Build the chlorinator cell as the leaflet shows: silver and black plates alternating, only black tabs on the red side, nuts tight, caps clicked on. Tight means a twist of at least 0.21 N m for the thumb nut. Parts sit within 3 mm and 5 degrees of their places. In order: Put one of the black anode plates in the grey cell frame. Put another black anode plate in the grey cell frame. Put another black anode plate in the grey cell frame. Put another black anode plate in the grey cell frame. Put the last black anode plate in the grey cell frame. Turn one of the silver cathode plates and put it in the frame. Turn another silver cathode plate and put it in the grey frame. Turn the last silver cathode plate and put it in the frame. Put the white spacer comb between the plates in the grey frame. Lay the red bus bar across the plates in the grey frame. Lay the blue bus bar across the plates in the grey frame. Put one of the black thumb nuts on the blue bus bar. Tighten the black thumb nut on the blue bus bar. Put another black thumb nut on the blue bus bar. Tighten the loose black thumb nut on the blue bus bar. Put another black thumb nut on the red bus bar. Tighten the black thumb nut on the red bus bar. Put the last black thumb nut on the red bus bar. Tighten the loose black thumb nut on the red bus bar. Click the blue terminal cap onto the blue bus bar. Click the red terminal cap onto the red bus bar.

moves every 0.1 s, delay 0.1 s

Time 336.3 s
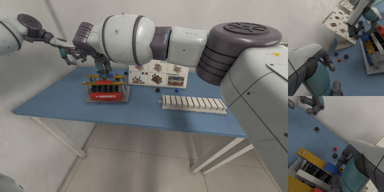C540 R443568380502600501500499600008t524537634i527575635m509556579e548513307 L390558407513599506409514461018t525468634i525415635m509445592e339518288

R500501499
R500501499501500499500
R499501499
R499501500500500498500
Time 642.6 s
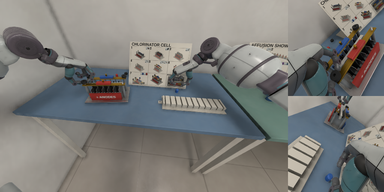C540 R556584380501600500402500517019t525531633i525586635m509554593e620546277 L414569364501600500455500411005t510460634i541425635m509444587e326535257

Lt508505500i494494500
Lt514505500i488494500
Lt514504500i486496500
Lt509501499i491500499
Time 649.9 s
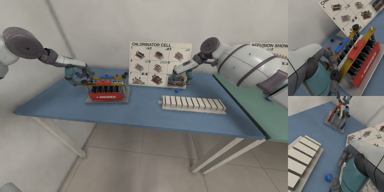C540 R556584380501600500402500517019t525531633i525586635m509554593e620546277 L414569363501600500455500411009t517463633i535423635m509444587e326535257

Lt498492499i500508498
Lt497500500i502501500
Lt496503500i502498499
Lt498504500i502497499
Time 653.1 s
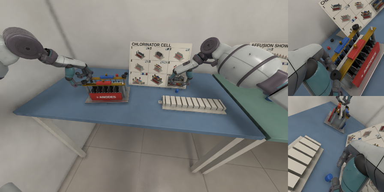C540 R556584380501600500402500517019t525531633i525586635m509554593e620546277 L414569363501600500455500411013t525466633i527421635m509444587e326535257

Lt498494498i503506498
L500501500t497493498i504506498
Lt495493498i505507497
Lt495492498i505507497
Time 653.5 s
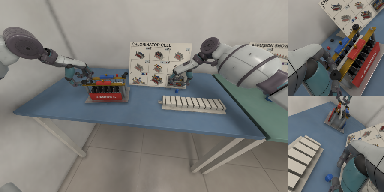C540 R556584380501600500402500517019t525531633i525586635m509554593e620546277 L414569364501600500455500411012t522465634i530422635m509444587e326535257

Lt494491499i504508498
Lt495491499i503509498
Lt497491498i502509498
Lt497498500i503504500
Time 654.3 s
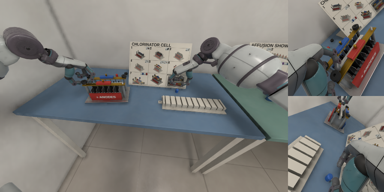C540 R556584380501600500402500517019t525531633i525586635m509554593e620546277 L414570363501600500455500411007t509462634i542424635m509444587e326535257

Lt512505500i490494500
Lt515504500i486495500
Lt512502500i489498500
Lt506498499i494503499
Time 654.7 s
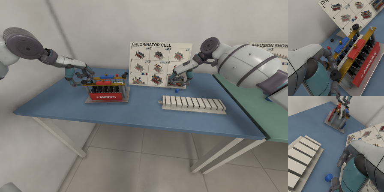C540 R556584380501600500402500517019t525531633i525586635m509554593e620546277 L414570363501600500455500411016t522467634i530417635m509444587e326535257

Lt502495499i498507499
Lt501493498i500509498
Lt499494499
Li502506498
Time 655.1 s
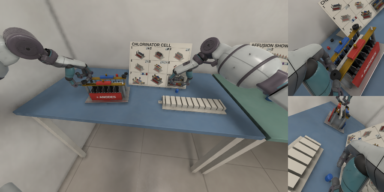C540 R556584380501600500402500517019t525531633i525586635m509554593e621546277 L414570363501600500455500411012t525466633i526421634m509444587e326535257

Lt497494498i504506498
Lt495493498i505506498
Lt495492498i506507498
Lt495492498i505508498
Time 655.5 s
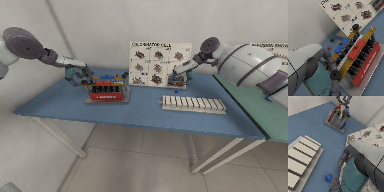C540 R556584380501600500402500517019t525531633i525586635m509554593e620546277 L414570363501600500455500411011t521464633i531422635m509444587e326535257

Lt495491499i504509498
Lt497491499i503509498
Lt498491498
Lt497499500i502502499
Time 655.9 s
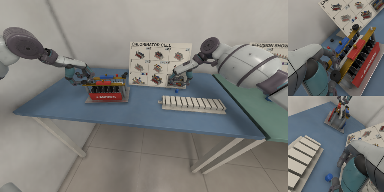C540 R556584380501600500402500517019t525531633i525586635m509554593e620546277 L414570364501600500455500411005t512460634i540425635m509444587e326535257

Lt496503500i502498499
Lt497504500i502497499
Lt502505500i498496500
Lt509505500i492494500
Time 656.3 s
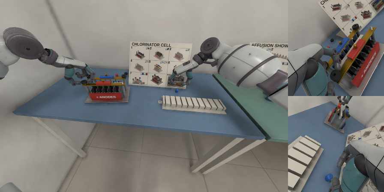C540 R556584380501600500402500517019t525531633i525586635m509554593e620546277 L414570363501600500455500411008t508462633i542423635m509444587e326535257

Lt515505500i487494500
Lt514503500i488496500
Lt508500499i492501499
Lt504496499i497506499
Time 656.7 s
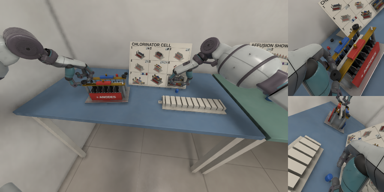C540 R556584380501600500402500517019t525531633i525586635m509554593e620546277 L414570363501600500455500411017t524468634i529417635m509444587e326535257

Lt501493498i499509498
Lt500493499i501508499
Lt499494499
Lt498493498i503506498
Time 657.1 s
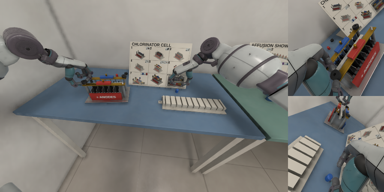C540 R556584380501600500402500517019t525531633i525586635m509554593e621546277 L414570364501600500455500411012t525466634i527422635m509444587e326535257

Lt497493498i504506498
Lt495492498i505507498
Lt495492498i505507498
Lt495491498i505508497
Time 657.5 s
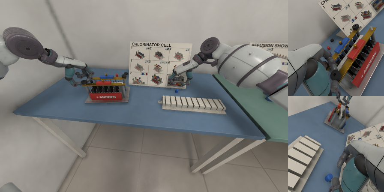C540 R556584380501600500402500517019t525531633i525586635m509554593e620546277 L414570364501600500455500411011t519464634i532422635m509444587e326535257

Lt496491498i503509497
Lt498491499i502508498
Lt497498500i503503500
Lt496501500i502499500
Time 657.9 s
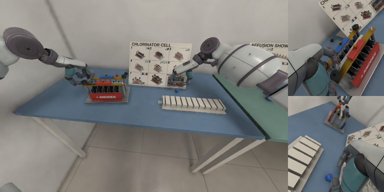C540 R556584380501600500402500517019t525531633i525586635m509554593e620546277 L414570363501600500455500411005t512460634i540426635m509444587e326535257

Lt496503500i502497500
Lt499504500i500496499
Lt506505500i495495500
Lt513505500i489494500
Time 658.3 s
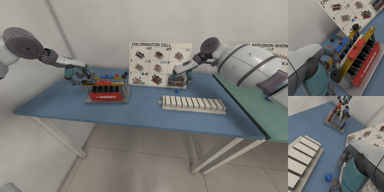C540 R556584380501600500402500517019t525531633i525586635m509554593e621546277 L414570363501600500455500411010t509463634i542422635m509444587e326535257

Lt515504500i487495500
Lt511501499i490499499
Lt505498499i495504499
Lt502494499i499508499
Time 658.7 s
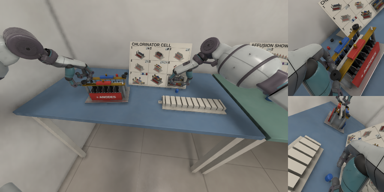C540 R556584380501600500402500517019t525531633i525586635m509554593e620546277 L414570363501600500455500411016t525467633i528417635m509444587e326535257

Lt501493499i500508499
Lt499493499i501507499
Lt498494499i502506498
Lt497493498i504506498
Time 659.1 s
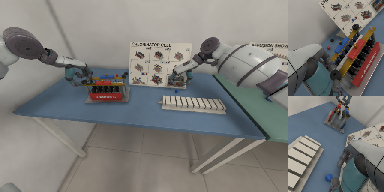C540 R556584380501600500402500517019t525531633i525586635m509554593e620546277 L414570363501600500455500411012t525465634i527422635m509444587e326535257

Lt496493498i505507498
Lt494492498i505507497
Lt494492498i504508497
Lt495491498i504509497
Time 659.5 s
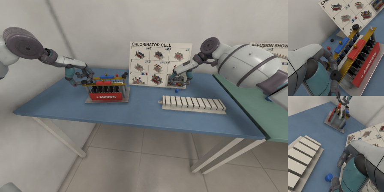C540 R556584380501600500402500517019t525531633i525586635m509554593e620546277 L414570363501600500455500411010t518464634i534422635m509444587e326535257

Lt497491498
Li501508498
Lt496500500i502501500
Lt495502500i502498500
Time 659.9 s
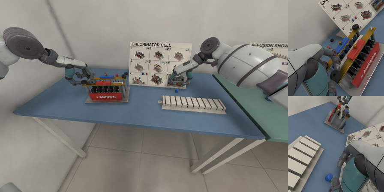C540 R556584380501600500402500517019t525531633i525586635m509554593e620546277 L414570363501600500455500411005t512460633i541425635m509444587e326535257

Lt497504500i502497499
Lt503505500i497495499
Lt510505500i491494500
Lt515504500i487495500
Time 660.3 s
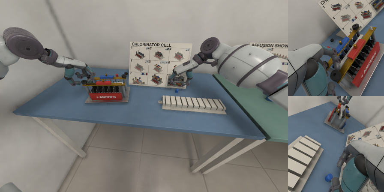C540 R556584380501600500402500517019t525531633i525586635m509554593e621546277 L414570363501600500455500411011t511464633i540421634m509444587e326535257

Lt513502500i488498500
Lt507499499i493502499
Lt503496499i498506499
Lt501493499i500508499
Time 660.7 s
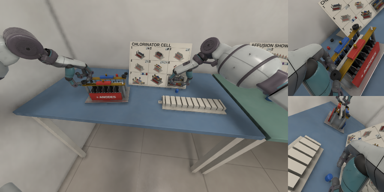C540 R556584380501600500402500517019t525531633i525586635m509554593e620546277 L414570363501600500455500411015t525466633i527419634m509444587e326535257

Lt500494499i501507499
Lt498494499
Lt497494498i503506498
Lt496494498i504507498
Lt495493498i505507498
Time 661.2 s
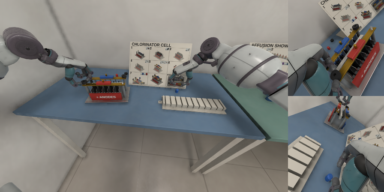C540 R556584380501600500402500517019t525531633i525586635m509554593e620546277 L414570363501600500455500411012t524465634i528421635m509444587e326535257

Lt495492498i505508497
Lt495491498i505509497
Lt496491499i503509498
Li502509498
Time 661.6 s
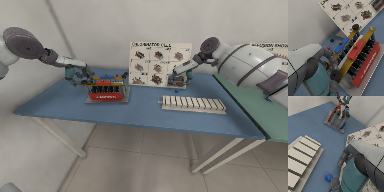C540 R556584380501600500402500517019t525531633i525586635m509554593e620546277 L414570364501600500455500411008t516462633i536423635m509444587e326535257

Lt497499500i502502499
Lt496502500i502499499
Lt496504500i501497500
Lt500505500i499496500
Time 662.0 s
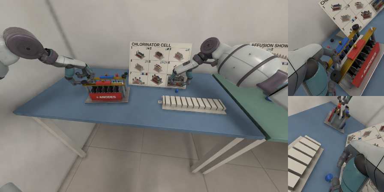C540 R556584380501600500402500517019t525531633i525586635m509554593e620546277 L414570364501600500455500411005t510460633i541425635m509444587e326535257

Lt508505500i494495500
Lt514505500i488494500
Lt515504500i487496500
Lt509501499i491500499
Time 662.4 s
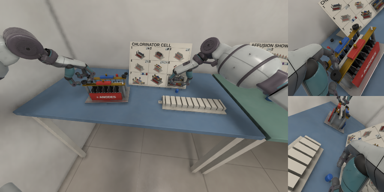C540 R556584380501600500402500517019t525531633i525586635m509554593e621546277 L414570363501600500455500411014t516466634i536419635m509444587e326535257

Lt504497499i496505499
Lt501493499i499508498
Lt500493499i501508498
Lt499494499
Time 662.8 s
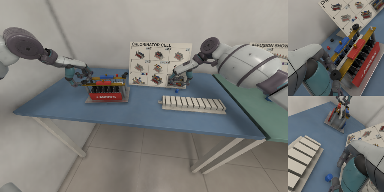C540 R556584380501600500402500517019t525531633i525586635m509554593e621546277 L414570363501600500455500411013t525466633i527421634m509444587e326535257

Lt498494498i503506498
Lt497494498i504506498
Lt496493498i505507498
Lt495492498i505507498
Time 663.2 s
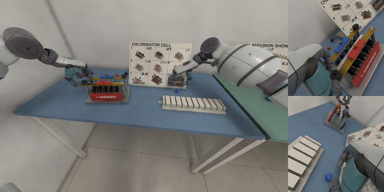C540 R556584380501600500402500517019t525531633i525586635m509554593e621546277 L414570363501600500455500411012t523465633i529422635m509444587e326535257

Lt495491499i505508498
Lt496491499i504509498
Lt497491499
Lt496498500i502503500
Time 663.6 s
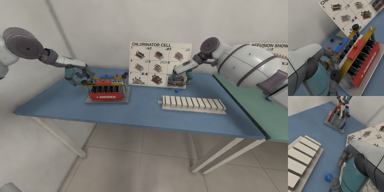C540 R556584380501600500402500517019t525531633i525586635m509554593e620546277 L414570363501600500455500411007t514462634i538424635m509444587e326535257

Lt497501500i502500500
Lt496503500i502498500
Lt498504500i501497499
Lt505504500i496495499
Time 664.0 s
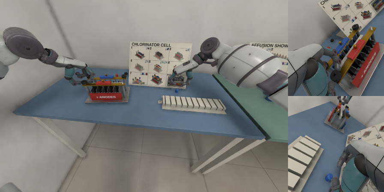C540 R556584380501600500402500517019t525531633i525586635m509554593e620546277 L414570364501600500455500411007t510461634i542425636m509444587e326535257

Lt512505500i490494500
Lt515504500i486495500
Lt511502500i489498500
Lt506498499i494503499
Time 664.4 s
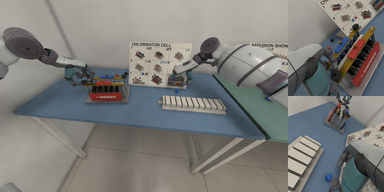C540 R556584380501600500402500517019t525531633i525586635m509554593e620546277 L414570363501600500455500411015t520467634i533418635m509444587e326535257

Lt503495499i499507499
Lt501493498i500508498
Lt499493498i501507498
Li502506498
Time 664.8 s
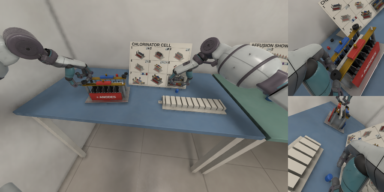C540 R556584380501600500402500517019t525531633i525586635m509554593e621546277 L414570363501600500455500411013t525466633i527421635m509444587e326535257

Lt497493498i503506498
Lt496493498i505506498
Lt495492498i505507498
Lt495491498i505508498
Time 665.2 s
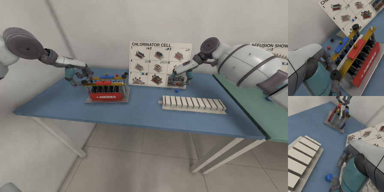C540 R556584380501600500402500517019t525531633i525586635m509554593e621546277 L414570363501600500455500411012t522465634i530422635m509444587e326535257

Lt495491499i504508498
Lt497491499i503509498
Lt498492498
Lt497499499i503502499
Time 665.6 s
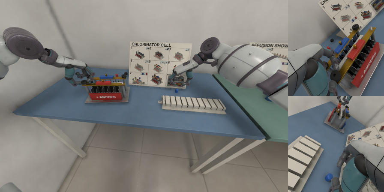C540 R556584380501600500402500517019t525531633i525586635m509554593e620546277 L414570363501600500455500411006t514461634i538424635m509444587e326535257

Lt496502499i503498499
Lt496503500
Lt501505500i498496500
Lt509505500i492494500
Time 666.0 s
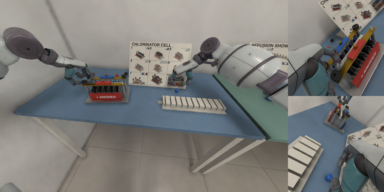C540 R556584380501600500402500517019t525531633i525586635m509554593e620546277 L414570363501600500455500411007t509461633i542424635m509444587e326535257

Lt515505500i487494500
Lt514503500i487496500
Lt508500500i492501500
Lt503496499i497506499
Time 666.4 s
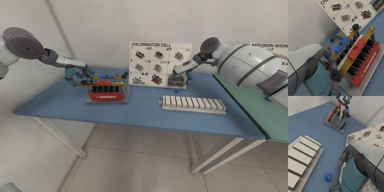C540 R556584380501600500402500517019t525531633i525586635m509554593e620546277 L414570363501600500455500411016t522467633i530417635m509444587e326535257

Lt501493499i500509498
Lt500493499i501508498
Lt499494499
Lt498494498i503506498
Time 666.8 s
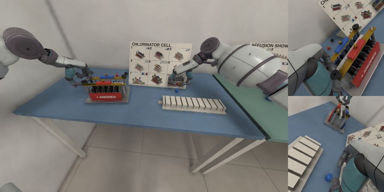C540 R556584380501600500402500517019t525531633i525586635m509554593e621546277 L414570363501600500455500411012t525465634i527421635m509444587e326535257

Lt496493498i504506498
Lt495493498i505507498
Lt495492498i505508497
Lt495491498i505509497
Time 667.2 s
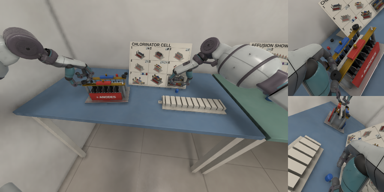C540 R556584380501600500402500517019t525531633i525586635m509554593e620546277 L414570364501600500455500411011t519464633i532422635m509444587e326535257

Lt496491499i504509498
Lt498491499i502509498
Lt497498500i502503499
Lt497502500i502500499
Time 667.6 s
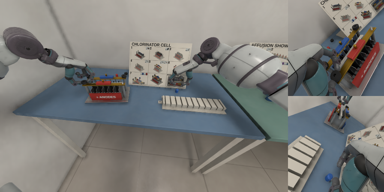C540 R556584380501600500402500517019t525531633i525586635m509554593e620546277 L414569364501600500455500411005t512460634i541425636m509444587e326535257

Lt496503500i502498500
Lt499504500i500497500
Lt506505500i495495500
Lt513505500i489494500
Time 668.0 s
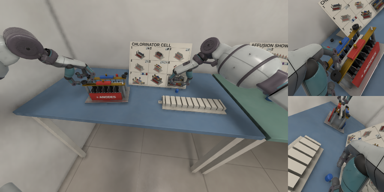C540 R556584380501600500402500517019t525531633i525586635m509554593e620546277 L414570363501600500455500411009t509463634i542423635m509444587e326535257

Lt515504500i486495500
Lt511501499i490499499
Lt505498499i495504498
Lt502494499i499508498
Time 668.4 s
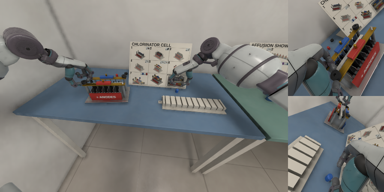C540 R556584380501600500402500517019t525531633i525586635m509554593e620546277 L414570363501600500455500411016t525467633i528418635m509444587e326535257

Lt501493499i500508499
Lt499494499
Lt498494498i502506498
Lt497493498i504506498
Lt495493498i505506498
